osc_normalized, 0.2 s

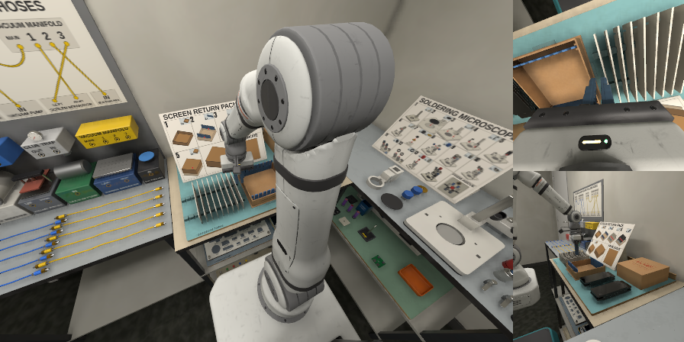R 429 10 100, 0 0 -100, 19 98 0, 9. Base. Head -23 46. Camera -3 119 612, 64 -27 -72, -39 -92 0

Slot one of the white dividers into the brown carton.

[0.035, 0.051, -0.007, 0.005, -0.002, 0.173, 0.83, 0.000, 0.000, 0.000, 0.000, 0.000]
